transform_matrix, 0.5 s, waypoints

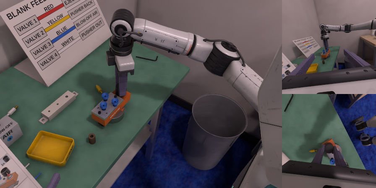R 591 -229 942, 0 1 -100, -81 59 0, 37. L 395 123 1045, 39 -92 -7, -92 -39 -3, 128. Camera 200 251 1602, 36 -57 -74, -80 -60 7
right matrix: -0.591 -0.807 0.002 0.591 -0.807 0.591 0.005 -0.229 -0.006 0.001 -1.000 0.942; gripper: 0.037
left matrix: -0.004 -0.921 0.389 0.395 -0.078 -0.388 -0.918 0.123 0.997 -0.034 -0.070 1.045; gripper: 0.128

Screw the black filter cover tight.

right matrix: -0.364 -0.931 0.001 0.591 -0.931 0.364 0.005 -0.231 -0.005 0.001 -1.000 0.941; gripper: 0.047
left matrix: -0.005 -0.921 0.389 0.394 -0.078 -0.388 -0.918 0.123 0.997 -0.035 -0.070 1.045
